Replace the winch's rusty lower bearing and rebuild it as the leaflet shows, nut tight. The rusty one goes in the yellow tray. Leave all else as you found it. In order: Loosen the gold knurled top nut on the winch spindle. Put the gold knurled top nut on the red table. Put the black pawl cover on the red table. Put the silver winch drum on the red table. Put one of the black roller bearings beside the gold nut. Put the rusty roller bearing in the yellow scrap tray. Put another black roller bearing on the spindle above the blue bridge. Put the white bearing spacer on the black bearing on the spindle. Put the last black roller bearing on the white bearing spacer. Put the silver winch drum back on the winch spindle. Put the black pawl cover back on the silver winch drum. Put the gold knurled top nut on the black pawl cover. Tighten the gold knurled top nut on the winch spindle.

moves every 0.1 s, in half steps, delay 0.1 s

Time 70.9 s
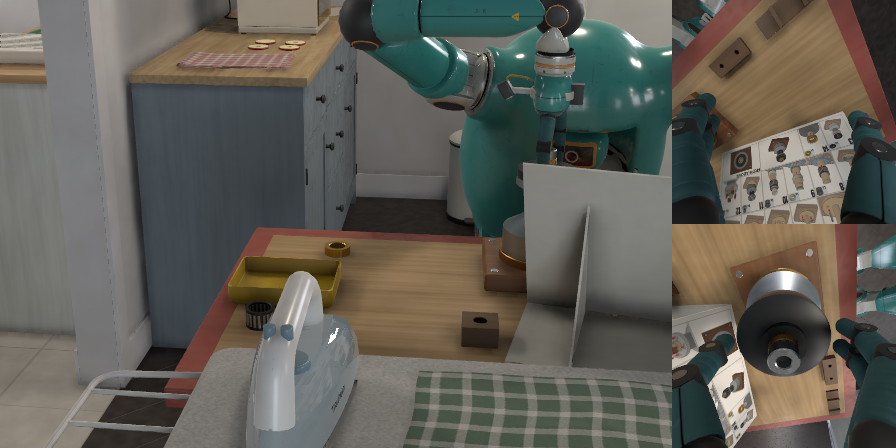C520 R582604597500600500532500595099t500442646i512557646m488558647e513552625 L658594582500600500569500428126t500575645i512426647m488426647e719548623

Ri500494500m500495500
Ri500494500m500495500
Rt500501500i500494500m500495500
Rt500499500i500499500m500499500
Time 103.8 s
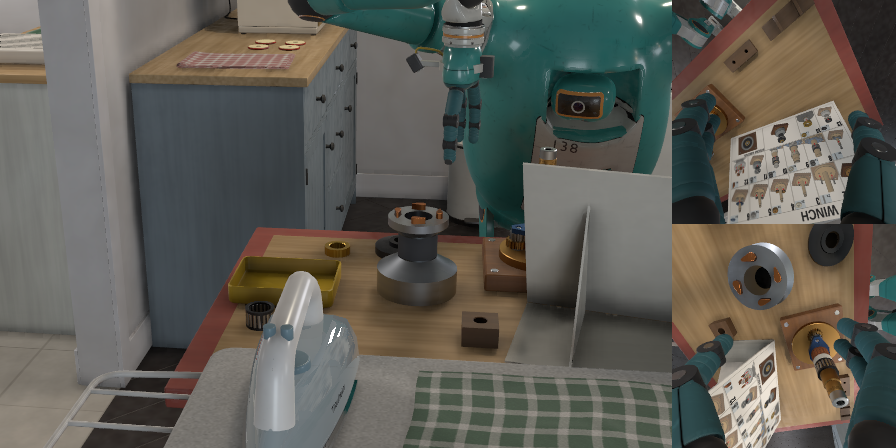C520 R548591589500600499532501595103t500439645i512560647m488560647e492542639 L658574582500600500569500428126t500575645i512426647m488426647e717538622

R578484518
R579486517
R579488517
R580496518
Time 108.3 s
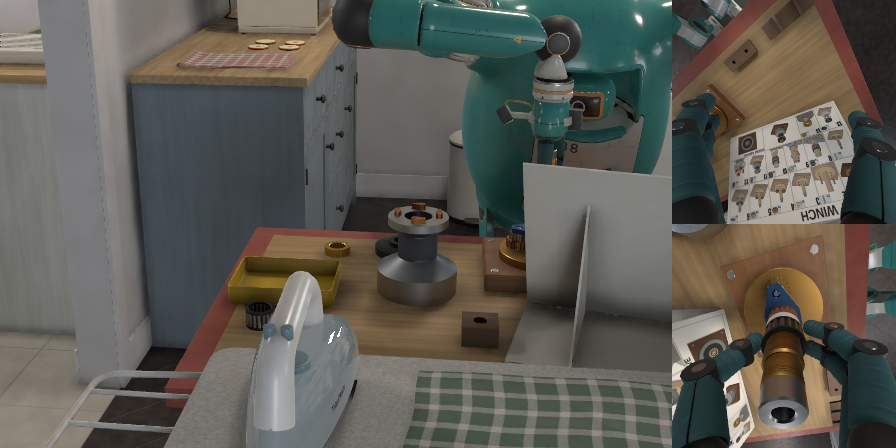C520 R582614597500600500532500595037t500472646i512526646m488526647e510550617 L658574582500600500569500428126t500575645i512426647m488426647e717538622

Rt500501500i500501500m500499500
Rt500508498i500498499m500498499
Rt500514496i500495498m500494498
Rt500515496i500490497m500490497
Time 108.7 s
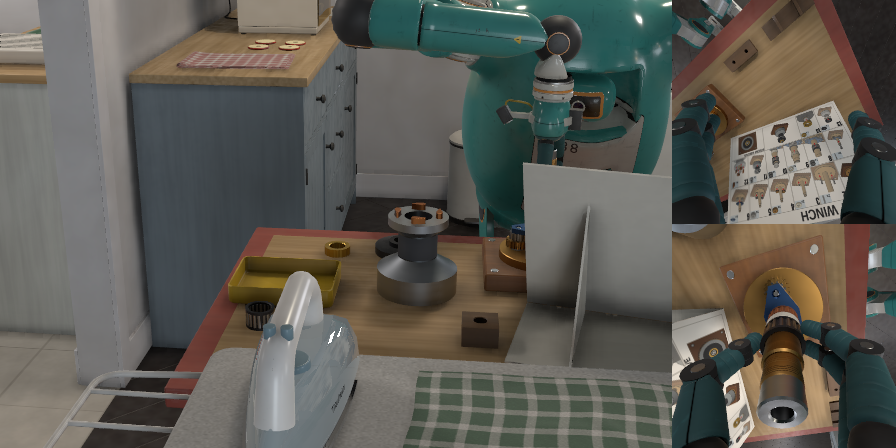C520 R582614598500600500532500595036t500471646i512524646m488525647e510550617 L658574582500600500569500428126t500575645i512426647m488426647e717538622

hold
hold
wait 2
R502498501
R502494501
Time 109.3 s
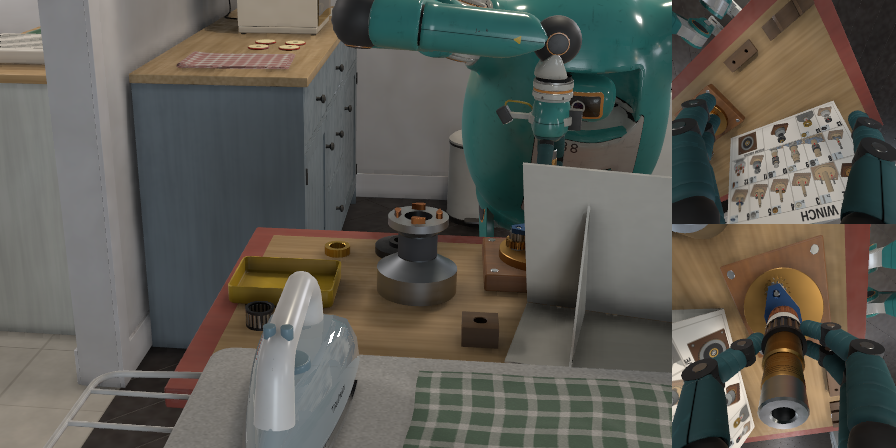C520 R582614597500600500532500595034t500473645i512524646m488524646e510550617 L658574582500600500569500428126t500575645i512426647m488426647e717538622

R500492500
R499490502
R499488502
R500488500
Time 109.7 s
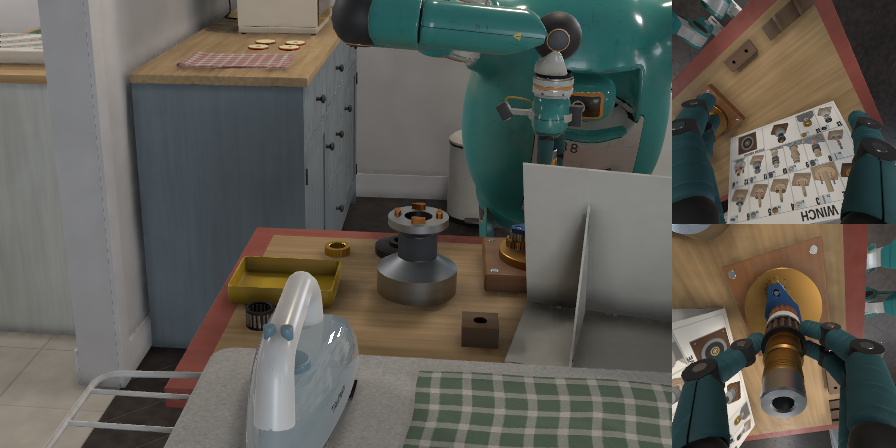C520 R582612598500600500532500595034t500473645i512523646m488524646e510549617 L658574582500600500569500428126t500575645i512426647m488426647e717538622

R502490501
R502490501
R500492500
R500494500
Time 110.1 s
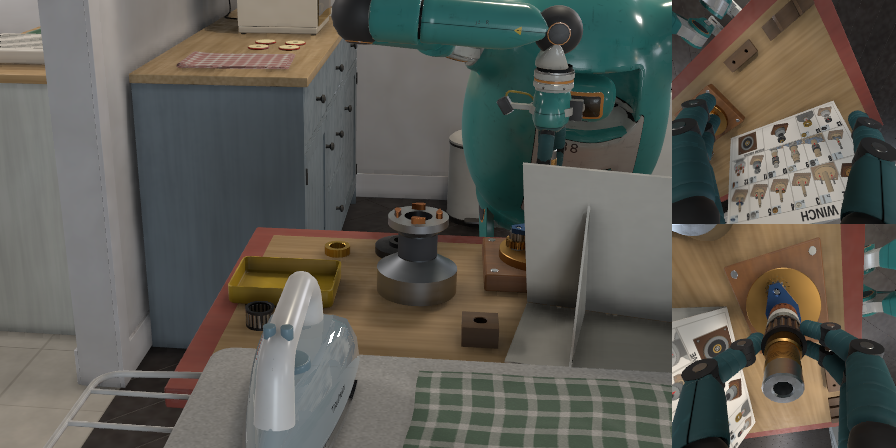C520 R582610597500600500532500595034t500473645i512523646m488524646e510548617 L658574582500600500569500428126t500575645i512426647m488426647e717538622

hold
R500498500
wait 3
R500492500
R500484500
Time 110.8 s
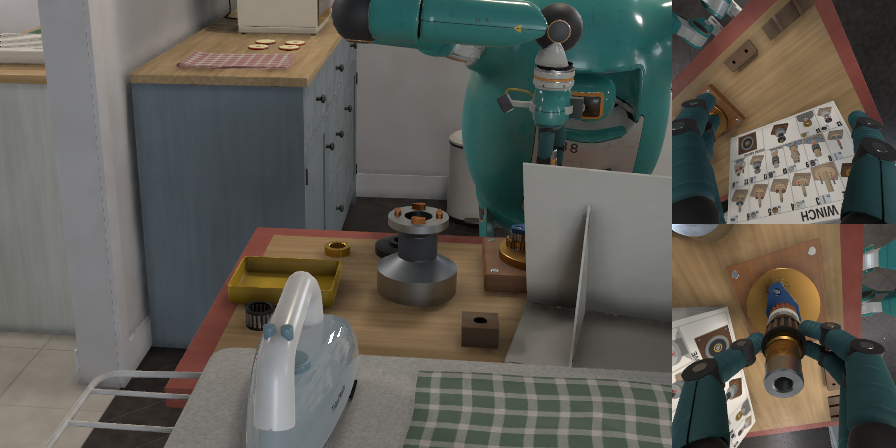C520 R582609597500600500532500595034t500473645i512523646m488524646e510548617 L658574582500600500569500428126t500575645i512426647m488426647e717538622

R500476500
R500470500
R502466501
R502466501
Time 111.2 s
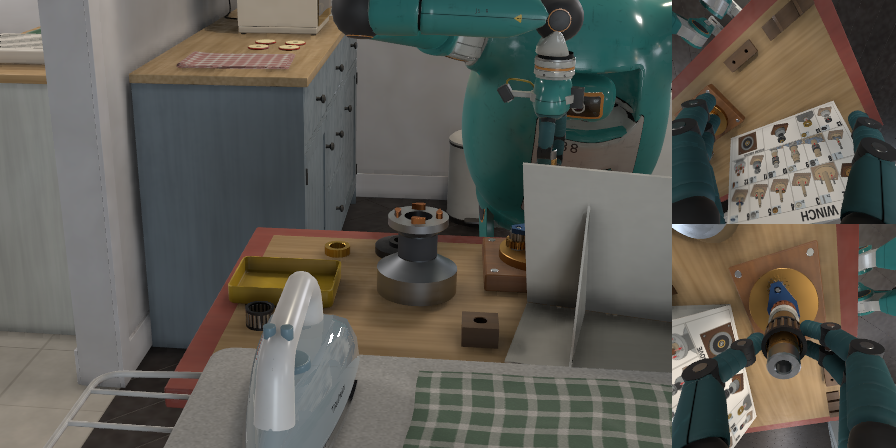C520 R582604597500600500532500595034t500473645i512523646m488524646e510546618 L658574582500600500569500428126t500575645i512426647m488426647e717538622

R500466500
R498466499
R498468499e501480506
R500468497
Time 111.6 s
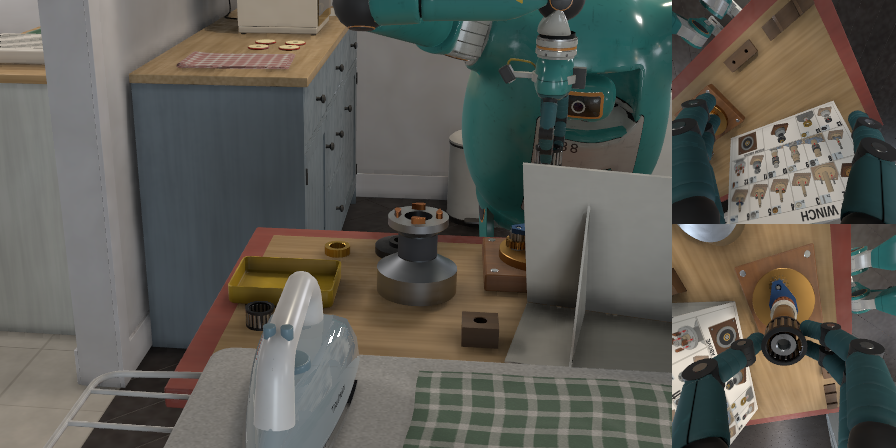C520 R582597597500600500532500595034t500473645i512523646m488524646e510543619 L658574582500600500569500428126t500575645i512426647m488426647e717538622

R501468498
R500468500
R500476500
R500482500
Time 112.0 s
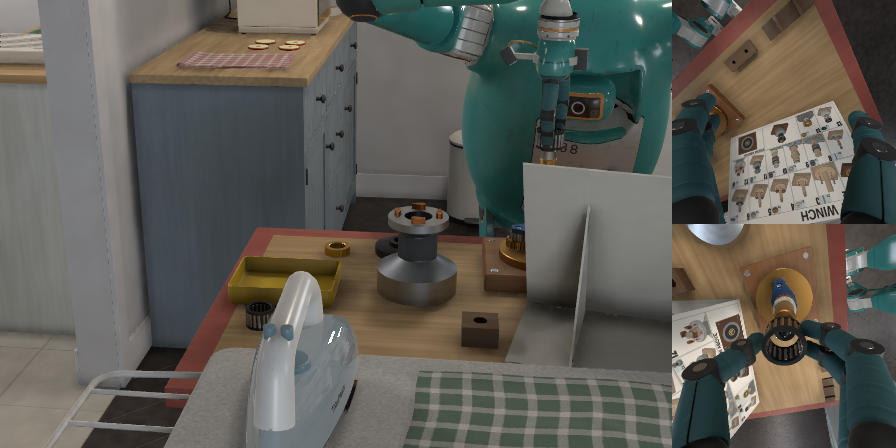C520 R582590597500600500532500595034t500473645i512523646m488524646e511539619 L658574582500600500569500428126t500575645i512426647m488426647e717539622

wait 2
R500500500
hold
R499500502
R484500506
